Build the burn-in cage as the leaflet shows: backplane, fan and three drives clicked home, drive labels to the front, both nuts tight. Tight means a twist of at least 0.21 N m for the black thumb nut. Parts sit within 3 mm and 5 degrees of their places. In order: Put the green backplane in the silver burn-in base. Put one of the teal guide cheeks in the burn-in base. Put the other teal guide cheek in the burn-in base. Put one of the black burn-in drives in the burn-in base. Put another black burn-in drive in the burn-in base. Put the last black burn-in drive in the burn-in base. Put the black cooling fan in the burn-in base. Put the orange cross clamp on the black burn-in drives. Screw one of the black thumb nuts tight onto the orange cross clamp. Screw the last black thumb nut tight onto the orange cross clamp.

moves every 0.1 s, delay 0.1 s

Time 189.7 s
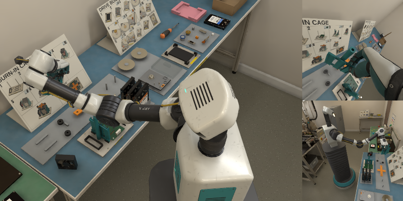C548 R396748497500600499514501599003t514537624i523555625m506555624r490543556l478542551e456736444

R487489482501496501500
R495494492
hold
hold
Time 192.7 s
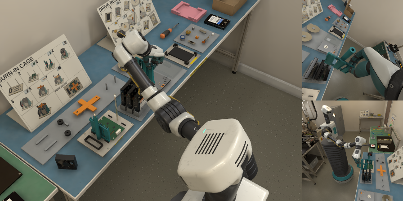C548 R498745517500600500571500571003t514537624i523555625m506555624r490543556l478542551e515734437

hold
hold
hold
hold
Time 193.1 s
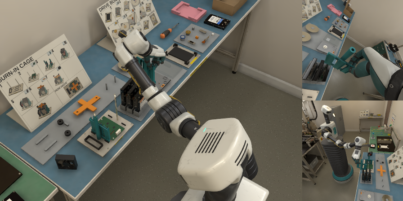C548 R498745518500600500571500571003t514537624i523555625m506555624r490543556l478542551e515734437

hold
hold
hold
R491498494500499500500t501521492i499489496
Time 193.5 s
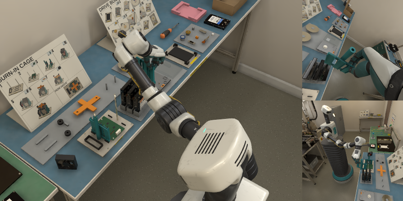C548 R498745517500600500571500571003t514537624i523555625m506555624r490543556l478542551e515734437

R480499489500497500500
R466500482500495500500
R457500477501493500500t501522491i498491496
R452501475500492500500
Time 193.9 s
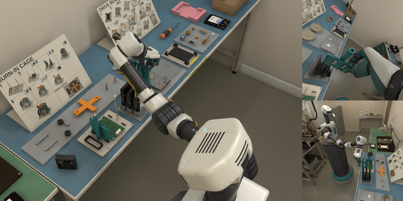C548 R488745513500600500567500574003t514536624i524554625m506555624r490543556l478542551e508734432

R454501476500493500500
R462502480500494501500
R471502485500495501500
R484503491
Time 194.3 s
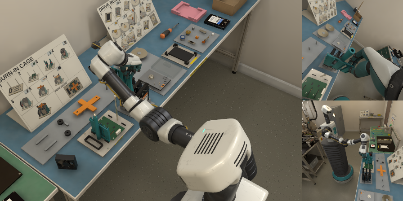C548 R472747505500600500560500580003t514537624i524554625m506555625r490543556l478542551e501732427

R493503495
hold
R500500498
hold
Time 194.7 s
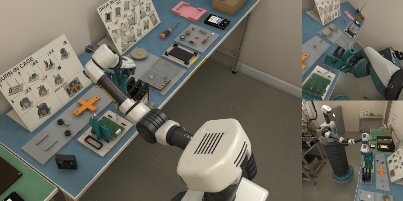C548 R467748503500600500558500581003t514537624i524554625m506555625r490543556l478542551e499732425

hold
hold
R501498498
hold
hold
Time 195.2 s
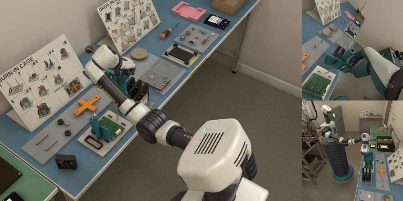C548 R467749503500600500558501581003t514537624i524554625m506555625r490543556l478542551e499732425

hold
Rt503522491
hold
R501497499
hold
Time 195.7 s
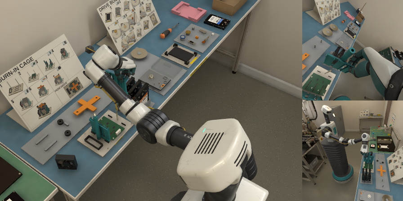C548 R468749503500600500558500581003t514537624i525554625m506555625r490543556l478542551e499732425

hold
hold
R499499495501500501500
R496500491502501501500
R493501486503503502500
